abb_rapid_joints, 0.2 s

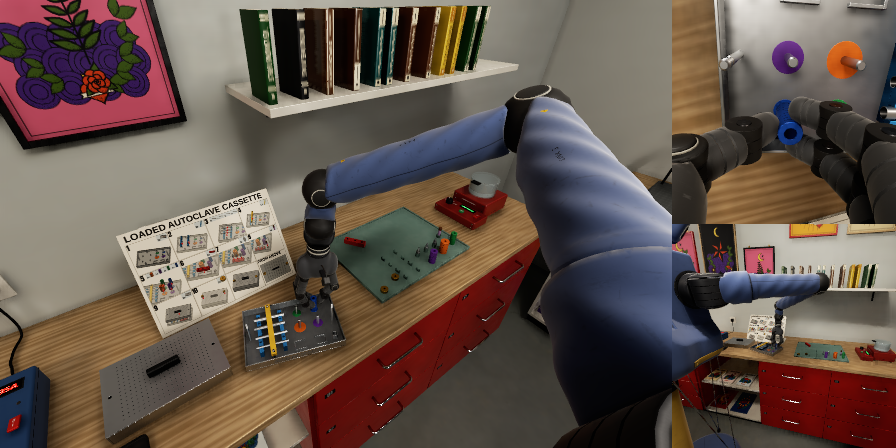R joints 99 44 -118 111 -63 -1 73, 704 -237 55, 2 8 -100, 15 99 8, 5, tips 0 -15 177, 15 13 178, -15 12 178. Torso joints 782. Base. Camera 137 -44 754, 73 -34 -59, -42 -91 0
MoveAbsJ [99.3,44.3,-117.9,110.9,-63.0,-0.6,73.2], vmax, fine, tool0;
g_MoveTo 4.7;
Set_thumb [0.0,-14.6,176.6];
Set_index [15.2,12.8,177.8];
Set_middle [-15.2,12.4,177.8];
Set_torso [782.1];
Set_base [0.0,0.0,0.0];

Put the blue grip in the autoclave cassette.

MoveAbsJ [99.3,44.3,-117.9,110.8,-63.0,-0.6,73.1], vmax, fine, tool0;
g_MoveTo 6.0;
Set_thumb [0.0,-15.6,176.6];
Set_index [15.2,14.8,177.8];
Set_middle [-15.2,13.4,177.8];
